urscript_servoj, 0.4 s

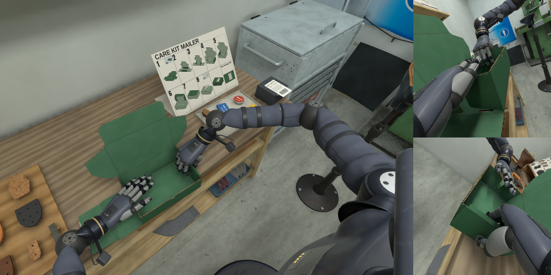R joints 71 41 -86 88 108 -50 -51, 538 -97 851, 1 8 -100, 10 99 8, 5, tips 15 40 121, 22 60 124, 4 61 124, -12 60 121, -28 61 109. L joints 42 39 -52 73 131 -60 -76, 541 114 838, -8 -61 -79, -26 78 -57, 29, tips 56 -104 74, 27 -143 97, 4 -153 102, -17 -145 98, -40 -123 85. Torso joints 670. Base. Camera 205 178 1578, 44 -46 -78, -69 -72 4
servoj([1.2468, 0.7213, -1.5022, 1.5292, 1.8846, -0.8746, -0.8893]) # right
rq_move(241) # right
set_thumb([0.015, 0.040, 0.121]) # right
set_index([0.022, 0.060, 0.124]) # right
set_middle([0.004, 0.061, 0.124]) # right
set_ring([-0.012, 0.060, 0.121]) # right
set_little([-0.028, 0.061, 0.109]) # right
servoj([0.7328, 0.6860, -0.9088, 1.2677, 2.2834, -1.0495, -1.3295]) # left
rq_move(177) # left
set_thumb([0.056, -0.104, 0.074]) # left
set_index([0.027, -0.143, 0.097]) # left
set_middle([0.004, -0.153, 0.102]) # left
set_ring([-0.017, -0.145, 0.098]) # left
set_little([-0.040, -0.123, 0.085]) # left
set_torso([0.670])
set_base([0.000, 0.000, 0.0000])

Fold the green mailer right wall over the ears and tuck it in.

servoj([1.1607, 0.7359, -1.4502, 1.5162, 1.9456, -0.8175, -0.9849]) # right
rq_move(255) # right
set_thumb([0.017, 0.047, 0.120]) # right
set_index([0.020, 0.052, 0.122]) # right
set_middle([0.004, 0.057, 0.123]) # right
set_ring([-0.012, 0.057, 0.120]) # right
set_little([-0.027, 0.060, 0.109]) # right
servoj([0.7353, 0.6807, -0.9105, 1.2557, 2.2845, -1.0556, -1.3289]) # left
rq_move(178) # left
set_thumb([0.055, -0.104, 0.074]) # left
set_little([-0.040, -0.122, 0.086]) # left
set_base([0.000, 0.000, -0.0004])
